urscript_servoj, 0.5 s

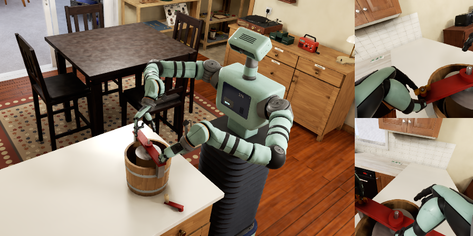R joints 85 50 -64 94 83 -66 105, 588 -36 262, 6 57 -82, 99 -12 -1, 49, tips 13 -2 104, 13 81 105, 5 37 62. L joints 72 53 -49 92 88 -74 85, 596 123 233, 2 -46 -89, -100 -4 0, 13, tips 13 -20 105, 13 -55 105, 5 -36 62. Torso joints 322. Base. Camera 1201 908 1087, -53 -64 -55, -80 60 7
servoj([1.4901, 0.8665, -1.1094, 1.6344, 1.4565, -1.1559, 1.8411]) # right
rq_move(101) # right
set_thumb([0.013, -0.002, 0.104]) # right
set_index([0.013, 0.081, 0.105]) # right
set_middle([0.005, 0.037, 0.062]) # right
servoj([1.2568, 0.9288, -0.8535, 1.6042, 1.5383, -1.2945, 1.4816]) # left
rq_move(214) # left
set_thumb([0.013, -0.020, 0.105]) # left
set_index([0.013, -0.055, 0.105]) # left
set_middle([0.005, -0.036, 0.062]) # left
set_torso([0.322])
set_base([0.000, 0.000, 0.0000])

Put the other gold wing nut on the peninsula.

set_thumb([0.012, -0.002, 0.104]) # right
servoj([1.1894, 0.9313, -0.7950, 1.5781, 1.5550, -1.1750, 1.4141]) # left
rq_move(255) # left
set_thumb([0.012, -0.030, 0.105]) # left
set_index([0.013, -0.046, 0.106]) # left
set_base([0.000, 0.000, 0.0001])
